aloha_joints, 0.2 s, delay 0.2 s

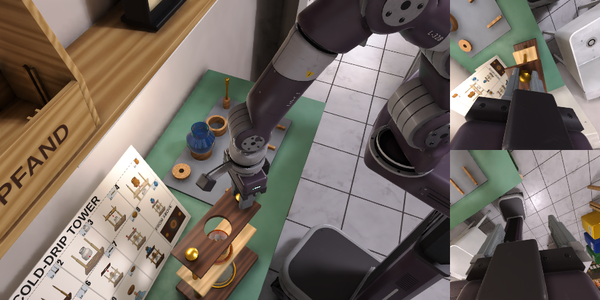R joints 11 9 22 124 0 25 -11, 336 -241 334, 0 0 -100, 0 -100 0, 94. L joints 51 10 37 106 0 27 -165, 262 438 302, 0 0 -100, -92 40 0, 25. Torso joints 961. Base. Camera 35 754 959, 41 -46 -79, -74 -67 1
[0.894, 0.180, 0.645, 1.854, 0.008, 0.465, -2.886, 0.27, 0.189, 0.159, 0.384, 2.172, 0.001, 0.428, -0.190, 1.00, 0.961, 0.000, 0.000, 0.000]

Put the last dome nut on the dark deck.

[0.892, 0.182, 0.645, 1.855, 0.008, 0.463, -2.683, 0.43, 0.189, 0.158, 0.384, 2.172, 0.001, 0.429, -0.190, 1.00, 0.961, 0.000, 0.000, 0.000]
